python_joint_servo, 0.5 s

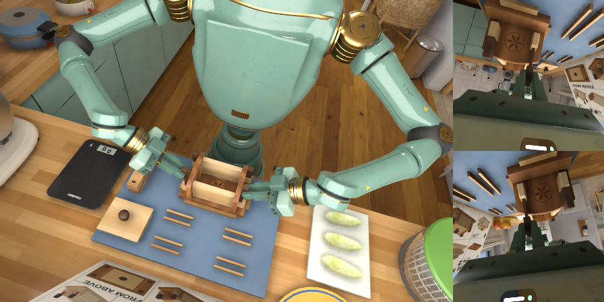R joints 65 53 -78 107 129 -53 136, 425 -94 147, 0 82 -58, -100 0 0, 13. L joints 64 53 -76 107 129 -54 137, 425 93 146, 0 -82 -57, 100 0 0, 13. Torso joints 427. Base. Camera 755 74 758, -58 -9 -81, -28 96 9
right.servo_j([1.135, 0.928, -1.353, 1.864, 2.251, -0.927, 2.375])
right.gripper.move(0.013)
left.servo_j([1.112, 0.922, -1.325, 1.861, 2.244, -0.945, 2.385])
left.gripper.move(0.013)
torso.move(0.427)
base.move(0.000, 0.000, 0.000)

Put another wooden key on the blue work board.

right.servo_j([1.171, 0.937, -1.348, 1.886, 2.264, -0.947, 2.418])
right.gripper.move(0.000)
left.servo_j([1.149, 0.934, -1.318, 1.885, 2.260, -0.966, 2.429])
left.gripper.move(0.000)
